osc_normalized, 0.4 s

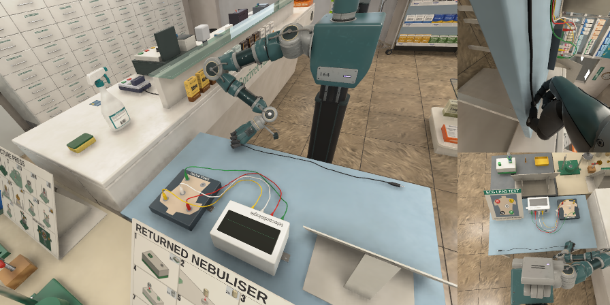R 279 -361 4, 2 -81 -59, 100 2 1, 0, tips 17 36 105, 18 59 107, 6 44 64, -10 41 58, -21 41 52. Base. Camera 965 116 669, -61 -45 -66, -51 85 -12

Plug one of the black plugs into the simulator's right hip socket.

[-0.002, -0.001, 0.015, 0.000, 0.000, 0.000, 1.00, 0.005, 0.049, -0.029, 0.012, -0.047, -0.029, 0.000, 0.006, -0.003, -0.005, 0.009, -0.011, 0.000, 0.000, 0.000, 0.000, 0.000, 0.000]
